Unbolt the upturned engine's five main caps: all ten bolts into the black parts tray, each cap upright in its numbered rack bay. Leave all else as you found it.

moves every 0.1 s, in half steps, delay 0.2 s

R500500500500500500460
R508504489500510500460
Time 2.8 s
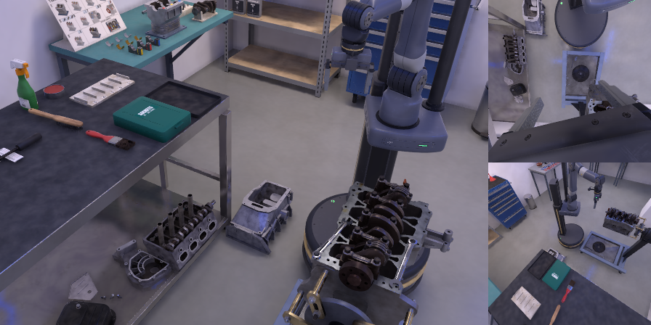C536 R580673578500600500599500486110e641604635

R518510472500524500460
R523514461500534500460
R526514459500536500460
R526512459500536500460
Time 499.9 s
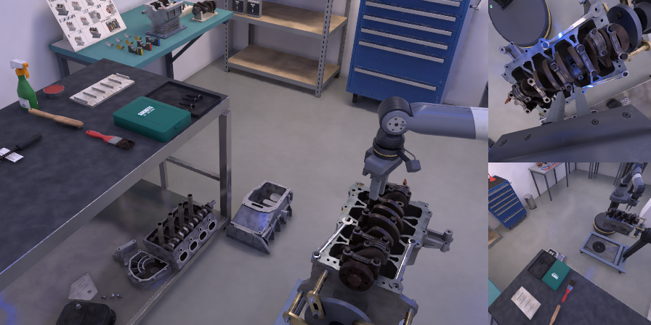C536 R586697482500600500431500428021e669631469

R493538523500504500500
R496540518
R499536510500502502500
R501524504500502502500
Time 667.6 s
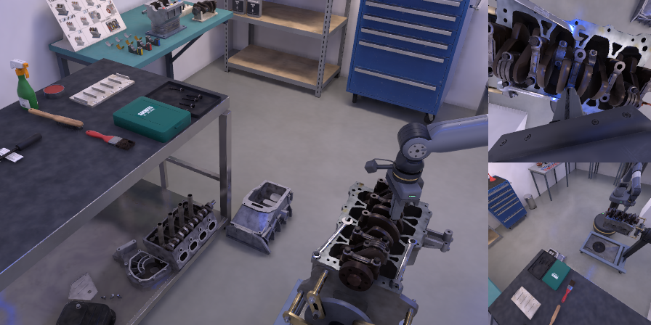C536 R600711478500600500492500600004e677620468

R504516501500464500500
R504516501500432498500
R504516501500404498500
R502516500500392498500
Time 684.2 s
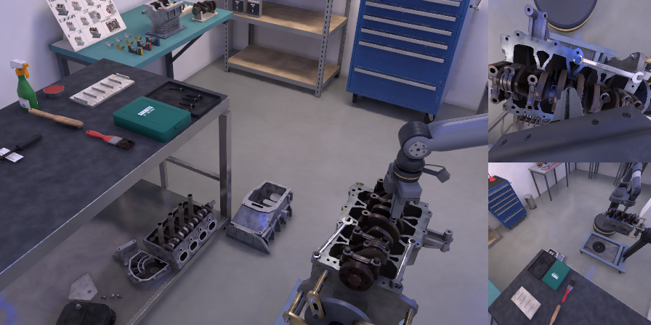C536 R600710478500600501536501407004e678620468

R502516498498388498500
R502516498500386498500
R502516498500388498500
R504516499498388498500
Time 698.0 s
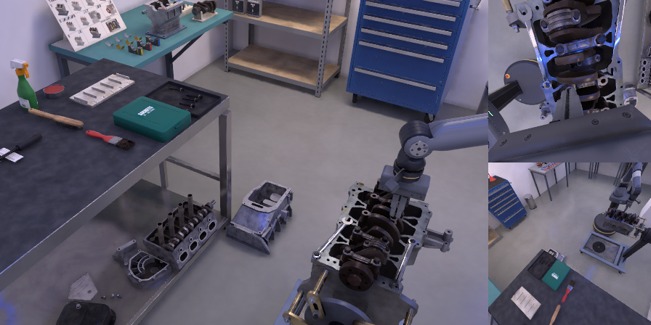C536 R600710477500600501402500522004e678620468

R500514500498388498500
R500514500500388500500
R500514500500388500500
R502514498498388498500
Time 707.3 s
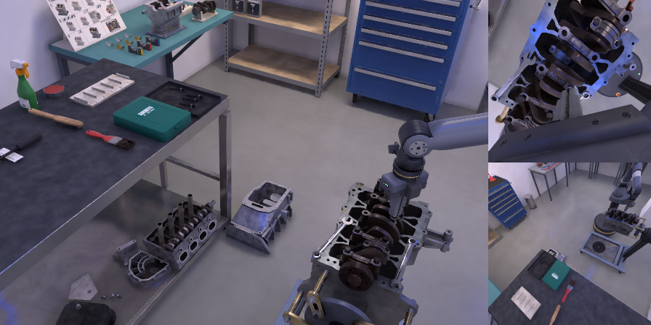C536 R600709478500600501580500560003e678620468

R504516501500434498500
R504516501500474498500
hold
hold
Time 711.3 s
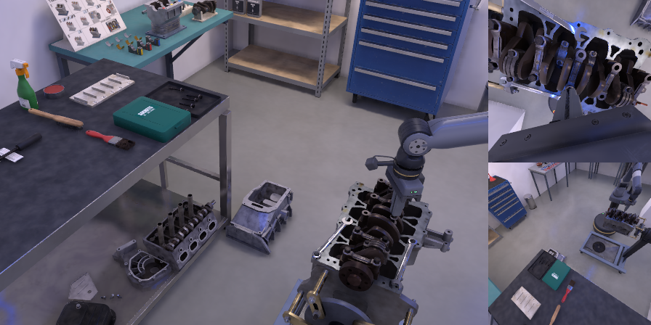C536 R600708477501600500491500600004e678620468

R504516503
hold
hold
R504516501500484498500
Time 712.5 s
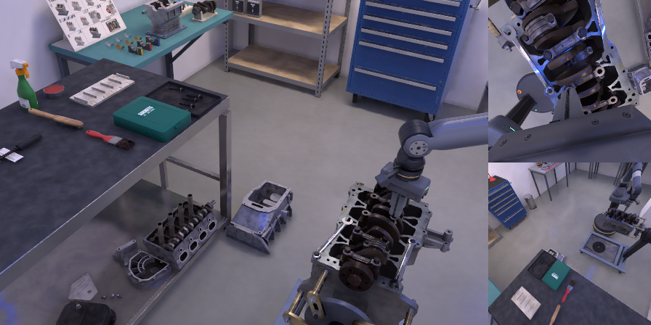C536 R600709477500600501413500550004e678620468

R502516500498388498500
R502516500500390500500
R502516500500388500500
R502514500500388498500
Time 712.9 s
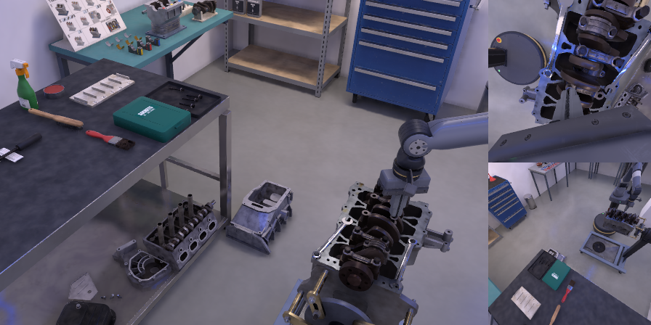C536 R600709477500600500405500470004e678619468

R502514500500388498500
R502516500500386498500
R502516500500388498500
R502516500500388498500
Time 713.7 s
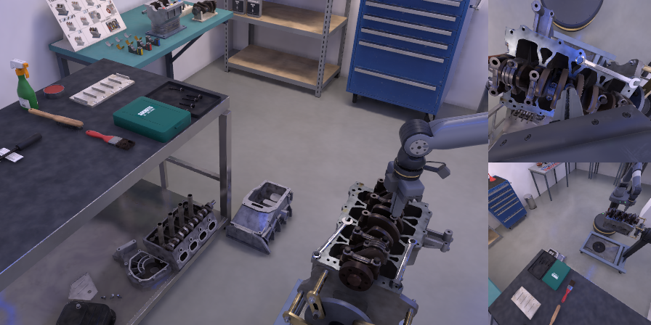C536 R600709478500600500536500407004e678619468

R502516498500388498500
R502514498500388498500
R502514498500388498500
R504514499500388498500
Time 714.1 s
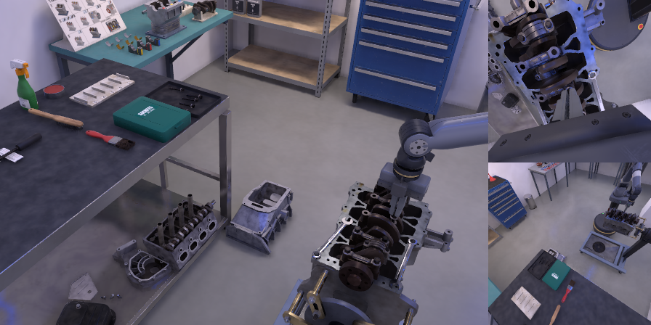C536 R600709478500600501593500463004e678620468

R504514499498388498500
R504514499498388498500
R504516501500388498500
R504516501500388498500
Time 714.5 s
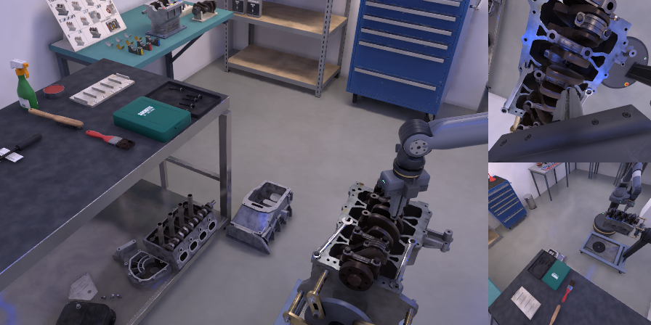C536 R600709478500600500590500543004e678620468

R504516501500394498500
R504516501498434498500
hold
hold
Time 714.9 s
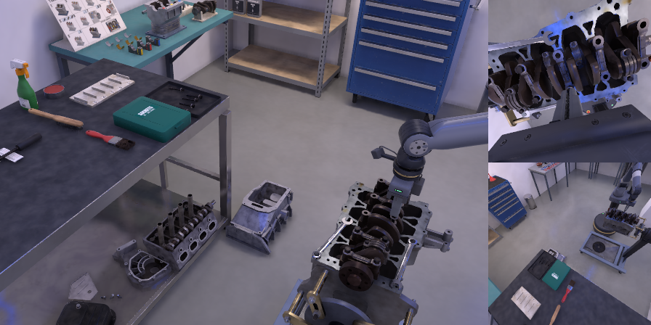C536 R600709478500600500533500594004e678620468

hold
R504502501
R504490501500502498518
R504486501500514500500
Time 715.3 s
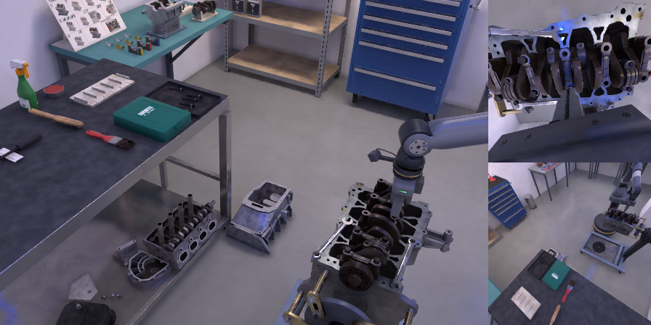C536 R600708478501600500532500595005e678620468

R502486500500532500500
R502492500500566500500
R502496500502596500500
R504498501502610500500
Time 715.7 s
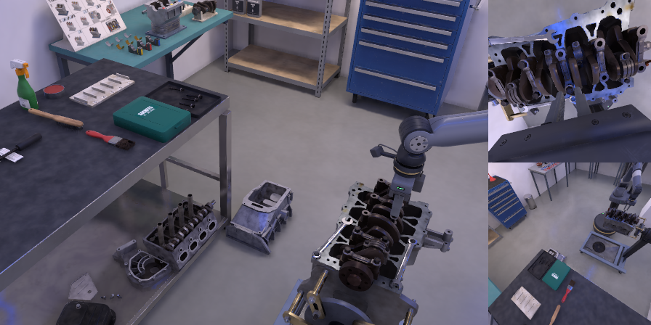C536 R600706478501600500564499577022e679619468

R502498500500610500500
R502498502500612502500
R502500502502610502500
R504500501502612500500
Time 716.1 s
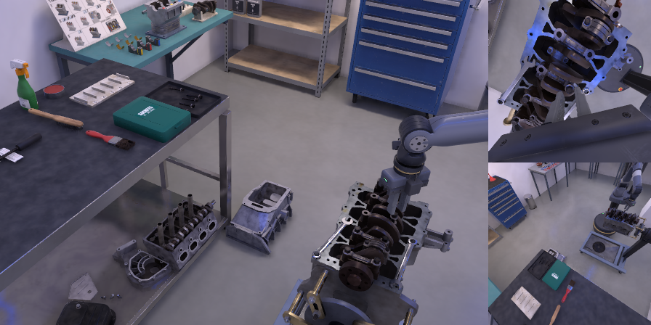C536 R600706478500600500600500505022e679619468

R504500501500610500500
R502498500500610500500
R502498500500610500500
R502498500500610500500
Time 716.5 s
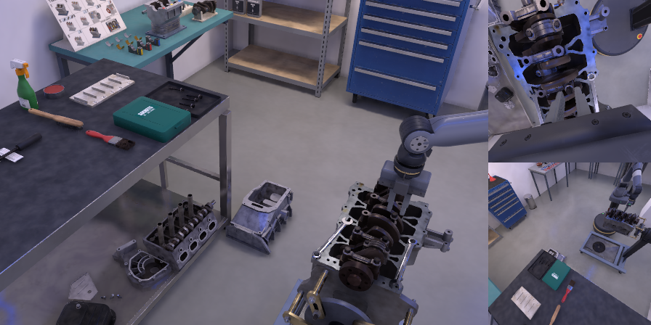C536 R600706478501600501578500437022e679619468

R502498500500610502500
R502498500502612502500
R504498501500612500500
R504500501500612500500
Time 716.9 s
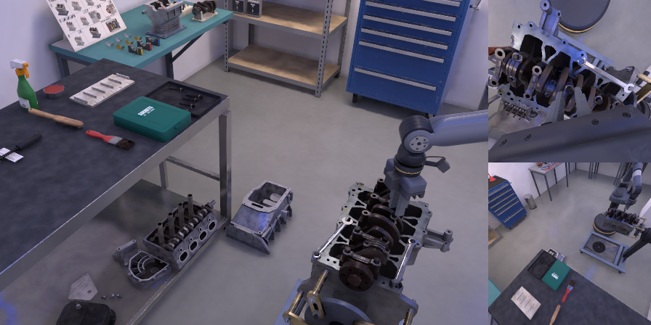C536 R600706477500600501506501400022e679619468

R502500502500612500500
R502500500500610500500
R502498500502610502500
R502498500502610502500
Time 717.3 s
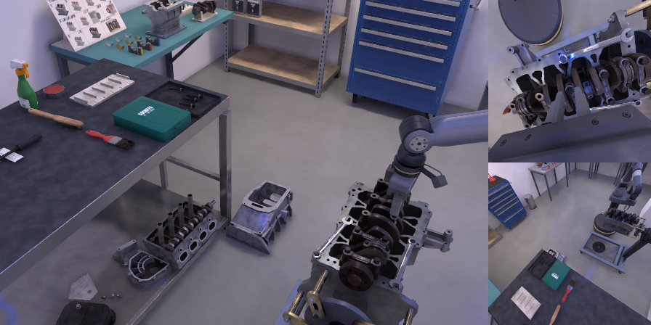C536 R600706477501600500430501428022e679619468

R502498500500612502500
R502500502500612500500
R502500502500610500500
R502500500500610500500
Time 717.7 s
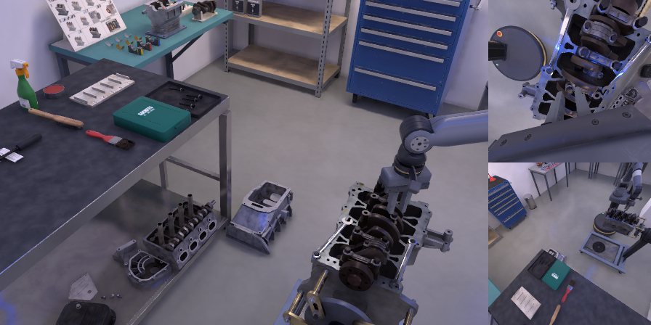C536 R600706477501600501400501503022e679619468

R502498500500610502500
R502498500502612502500
R502498500502604500500
R502500500500564500500
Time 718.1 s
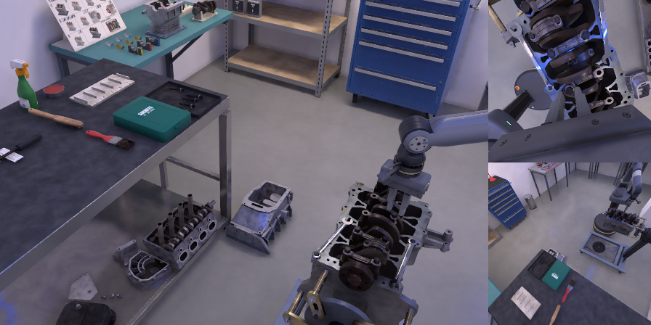C536 R600706477500600501443500582022e679619468

hold
R504498501500504500500
hold
hold
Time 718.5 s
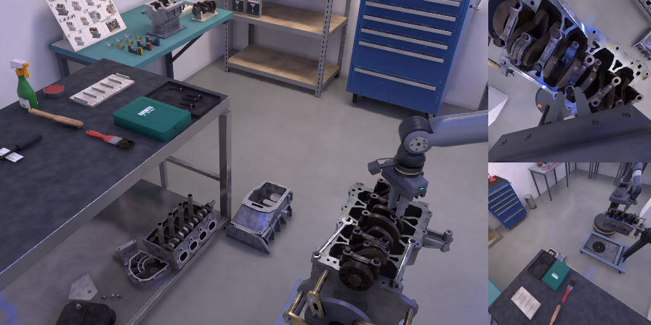C536 R600706477501600500459500591022e679619468

hold
R504500503500476500500
R504504503500456500500
R504508503500468500500
R504510501
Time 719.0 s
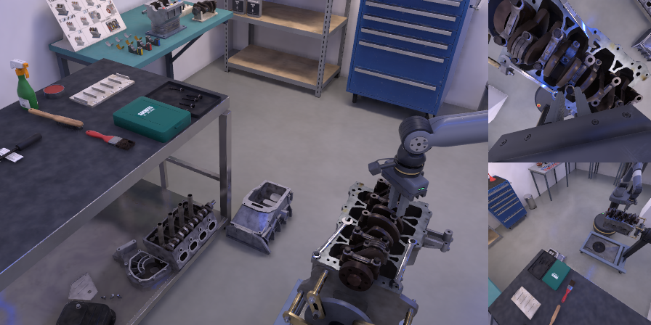C536 R600707478501600501449500586022e679619468

R504510501
R502510500
R502510500
R502510500
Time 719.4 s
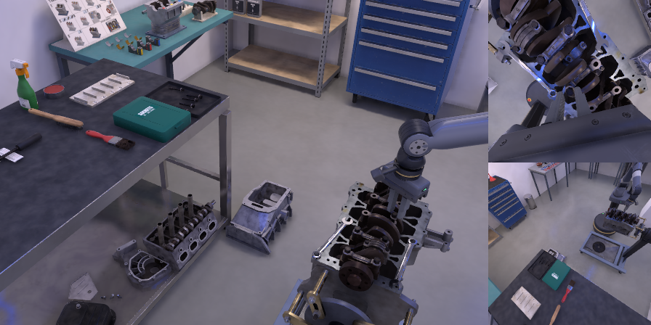C536 R601709478501600501441500581022e678620468

hold
hold
hold
R502498500500500502478
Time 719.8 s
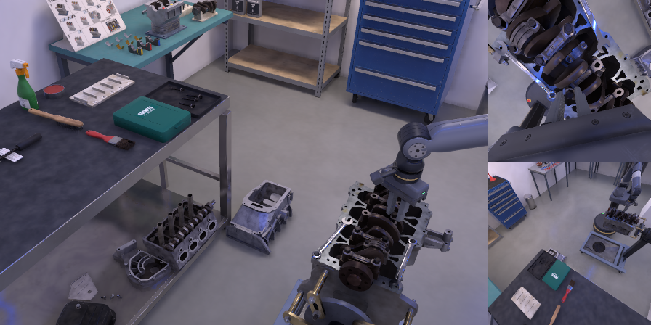C536 R600711478501600501441500581022e678620468

hold
hold
R504498501
hold
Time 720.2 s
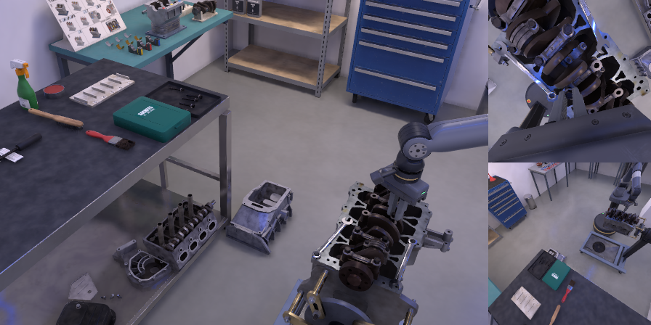C536 R600711478500600501441499581013e678620468

hold
R504498501498484498500
R504498501498464498500
R504498501500434500500
R506498501500408500500
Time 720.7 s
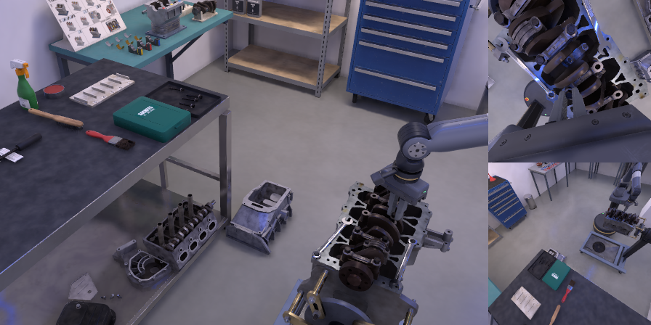C536 R600711478500600500427500568013e678620468

R504498501500396498500
R504496499498394498500
R504496499498392498500
R506496501498394500500
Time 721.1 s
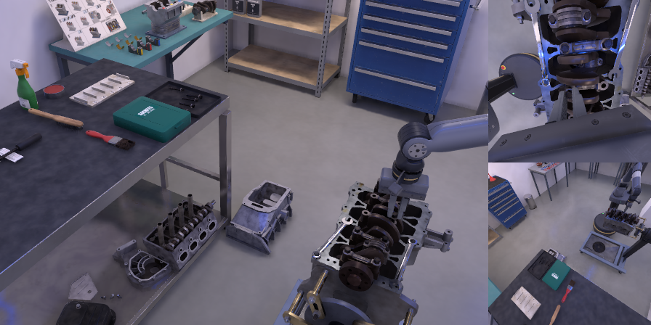C536 R600711478500600501400500508013e678620468

R506496501498392500500
R506496501500392498500
R506494501500396498500
R506494501500394498500
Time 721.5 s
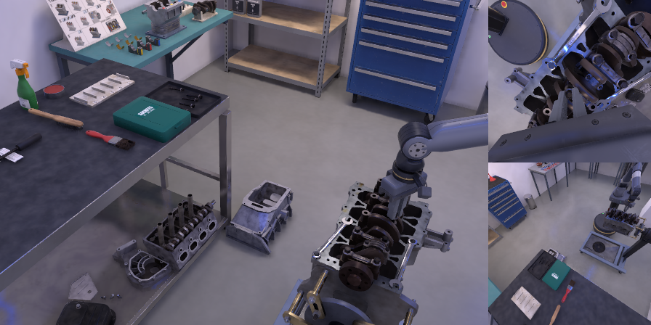C536 R600711478500600501425500434013e678620468

R506494501500392498500
R506494501500392498500
R506494501500394498500
R506492501500394498500
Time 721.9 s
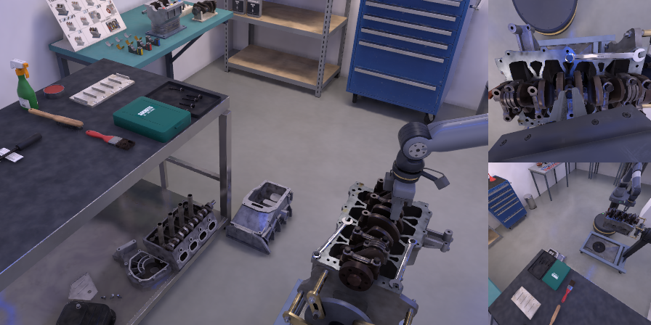C536 R600711478500600500494500400013e678620468

R506492501500392498500
R506492503500394498500
R506492503500392498500
R506492503500394498500
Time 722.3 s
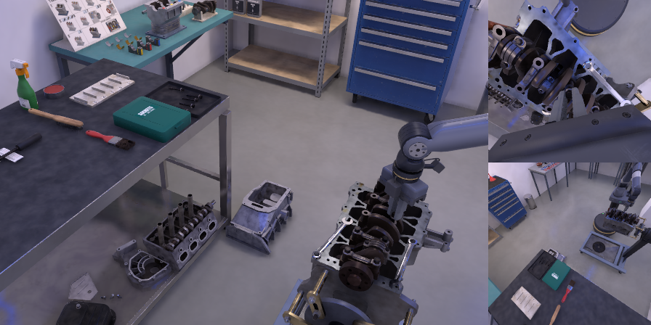C536 R600710477500600500568500427013e678620468

R506492501500392498500
R506492501500394498500
R506490503500392498500
R506490503500392500500
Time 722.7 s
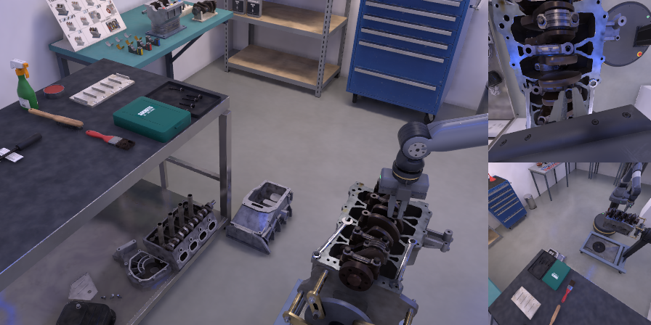C536 R600710478500600500600500496013e678620468

R506490503500394500500
R506490503500392498500
R504494503500394498500
R502498500500402500500
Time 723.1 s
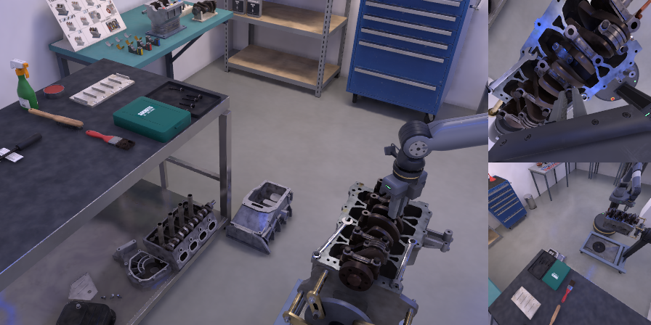C536 R601709478501600500572499570013e678619468

R502498500500436500500
hold
hold
hold
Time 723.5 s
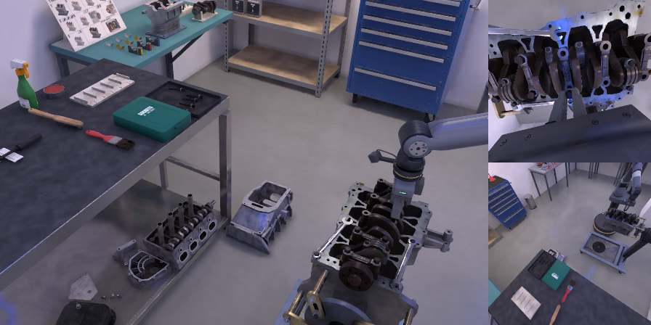C536 R601709478501600501532499595013e678620468

R502486500
R502472500
R502460500
R502452500
R504444501
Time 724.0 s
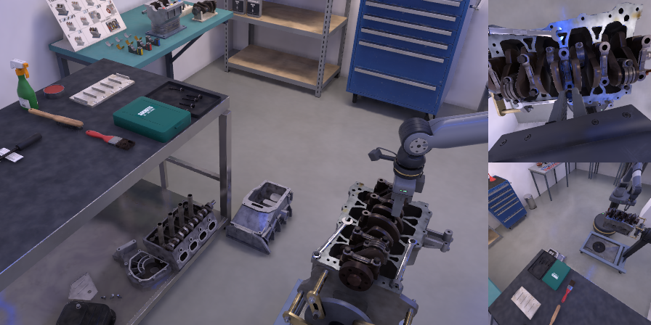C536 R600706478501600501532499595013e680619468

R504434501
R502426500
R502426498
R502452498
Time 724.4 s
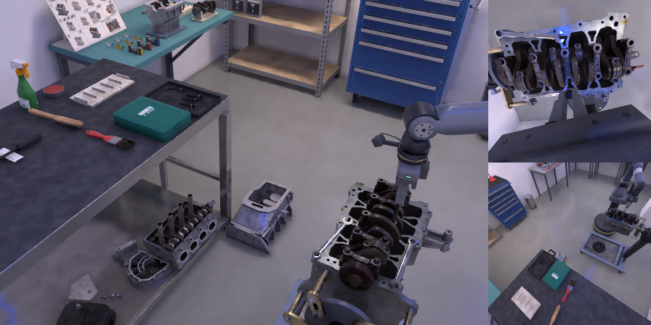C536 R600691478501600501532499595013e683617467

R502482500
hold
hold
hold
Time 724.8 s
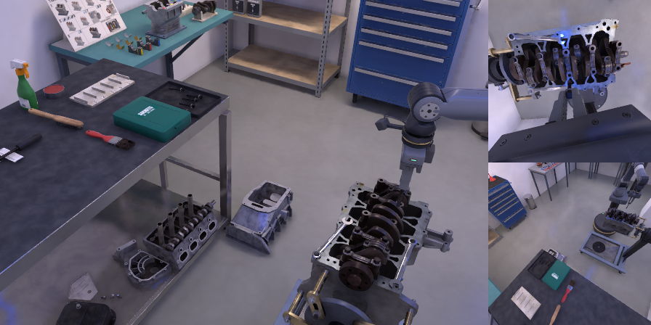C536 R600685477501600501532499595013e683616467

hold
B500498500
B499491500
B499481500
B498470500
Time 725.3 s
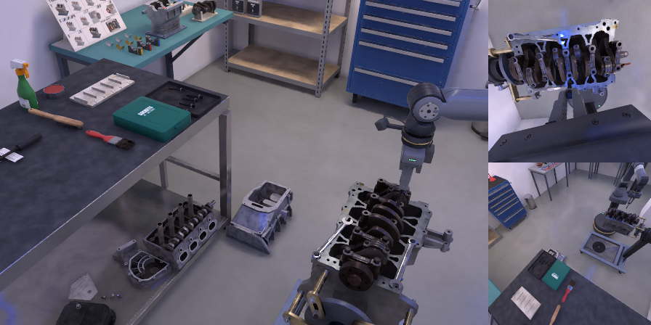C536 R602685479501600501532499595013e684616468

B498460500
B497453500
B496446500
B496440500
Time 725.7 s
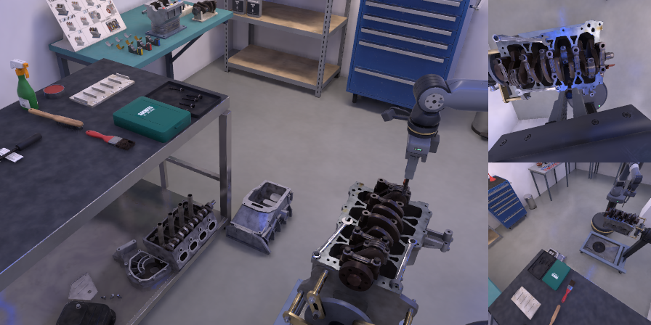C536 R609685493501600501532499595013e693616482

B496436499
B496433499
B495431500
B495431500
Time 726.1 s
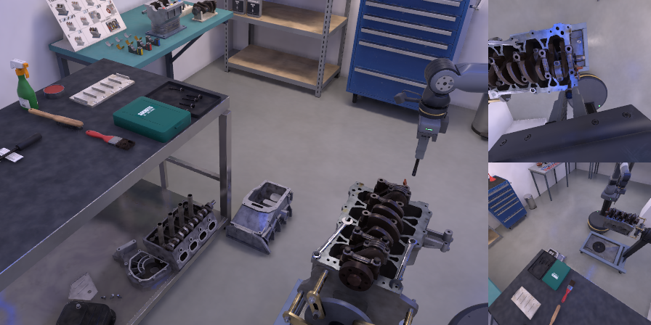C536 R623685516501600501532499595013e707616506

B496435500
B496438500
B496443500
B497449499
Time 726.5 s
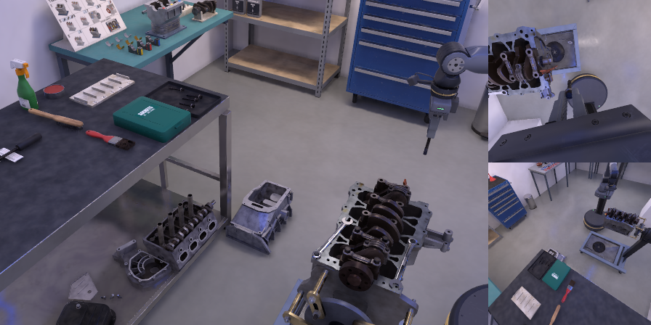C536 R638685540501600501532499595013e721616530

B498457499
B498466500
B498476500
B499486500
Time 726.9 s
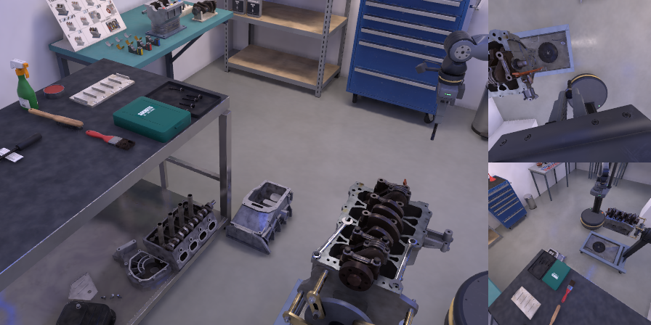C536 R648685558501600501532499595013e731616547

B501494500
B506493500
B514486500
B523477501
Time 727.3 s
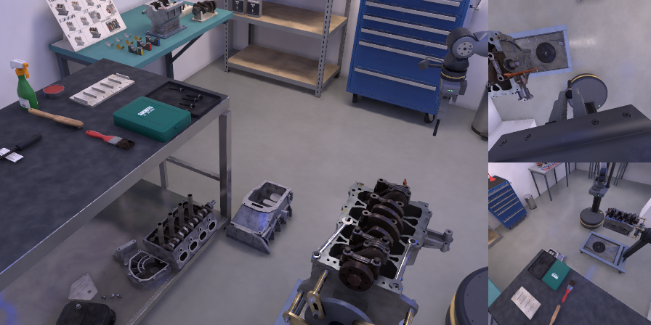C536 R650685562501600501532499595013e733616551

B531469500
B537463500
B541459500
B544456501
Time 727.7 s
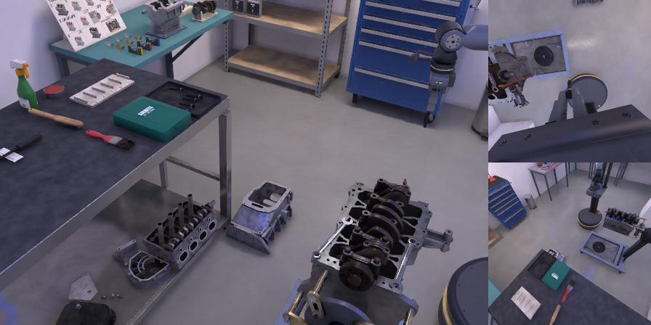C536 R645685578501600501532499595013e727616568

B545454501
B545454500
B542457500
B539461500
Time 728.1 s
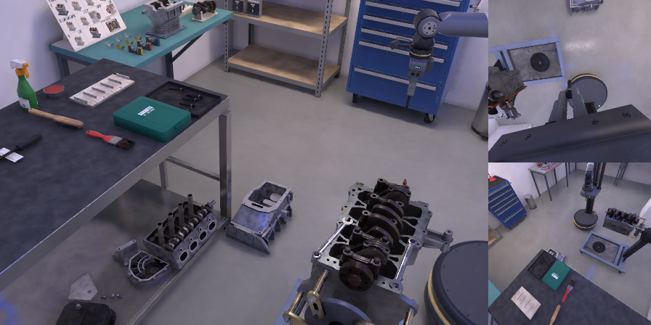C536 R636685604501600501532499595013e719616594

B534466500
B526474500
B519481500
B510490500
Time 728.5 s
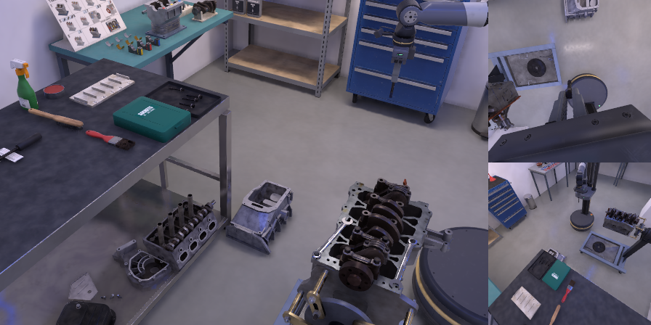C536 R630685625501600500532499595013e713616614

B505497500
B506500500
B514500500
B522500500
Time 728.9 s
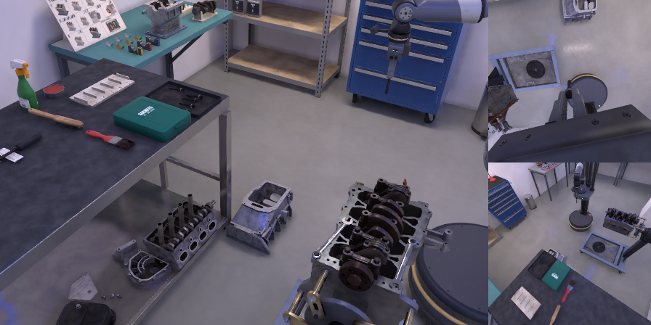C536 R628685628501600501532499595013e711616618

R499500504 B530500500
B537500500
B543500500
B549500500
